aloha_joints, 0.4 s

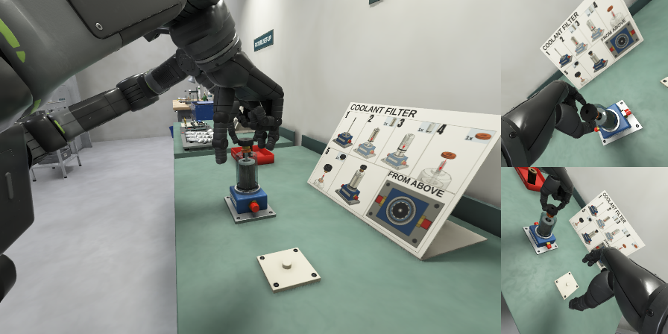R joints 123 44 -80 94 95 -80 24, 540 -153 1089, 0 0 -100, 86 50 0, 83, tips 15 -3 125, 24 96 126, 6 96 125, -10 40 66, -21 39 60. L joints 122 26 -87 83 77 -85 57, 607 91 1052, 0 0 -100, -100 0 0, 24, tips 17 -20 124, 14 -74 125, 6 -44 70, -10 -42 62, -22 -41 56. Torso joints 181. Camera 440 -517 1183, 27 91 -32, 96 -29 -3
[2.123, 0.456, -1.524, 1.455, 1.345, -1.476, 1.003, 0.25, 0.017, -0.020, 0.124, 0.014, -0.074, 0.125, 0.006, -0.044, 0.070, -0.010, -0.042, 0.062, -0.022, -0.041, 0.056, 2.146, 0.762, -1.398, 1.638, 1.654, -1.396, 0.417, 0.87, 0.015, -0.003, 0.125, 0.024, 0.096, 0.126, 0.006, 0.096, 0.125, -0.010, 0.040, 0.066, -0.021, 0.039, 0.060, 0.181]

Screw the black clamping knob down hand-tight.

[2.123, 0.456, -1.524, 1.454, 1.346, -1.476, 1.003, 0.07, 0.013, -0.035, 0.122, 0.018, -0.058, 0.123, 0.006, -0.044, 0.070, -0.010, -0.042, 0.061, -0.022, -0.041, 0.056, 2.145, 0.762, -1.398, 1.638, 1.654, -1.396, 0.416, 0.87, 0.016, -0.002, 0.125, 0.024, 0.096, 0.126, 0.006, 0.096, 0.125, -0.010, 0.040, 0.065, -0.021, 0.039, 0.059, 0.181]
